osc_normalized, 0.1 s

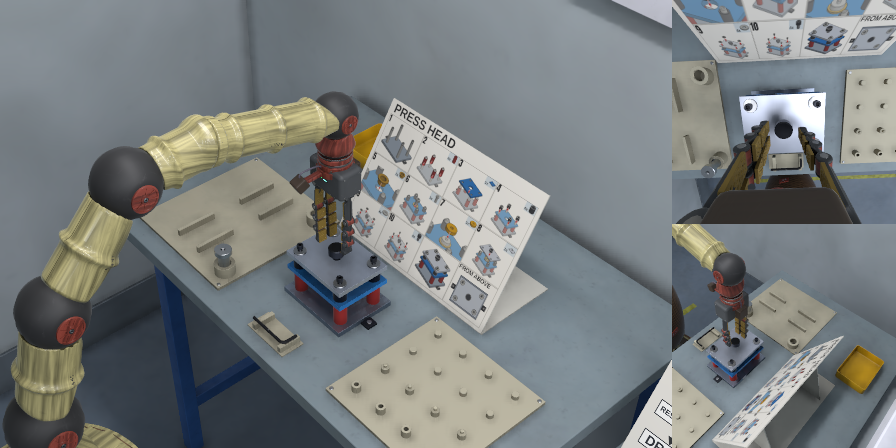R 651 -117 155, 0 0 -100, -21 -98 0, 46. Base. Camera -514 -1050 1470, 59 47 -65, 62 -79 -1

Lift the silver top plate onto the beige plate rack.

[0.002, 0.000, -0.037, 0.000, 0.000, 0.000, 0.30, 0.000, 0.000, 0.000]
